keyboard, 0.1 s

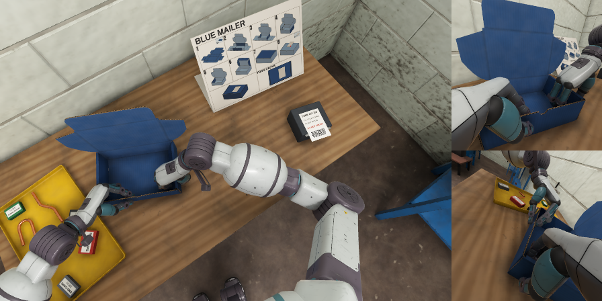R -180 949 214, 2 100 1, -99 2 -16, 25, tips 22 37 152, 30 83 154, 6 83 154. L -334 921 153, 56 81 16, 11 11 -99, 0, tips 21 -46 153, 29 -64 155, 6 -63 154. Base. Camera 978, 0 94 33, 100 0 0

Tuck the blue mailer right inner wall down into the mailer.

R> j1 x16 thumb 0 1 -1
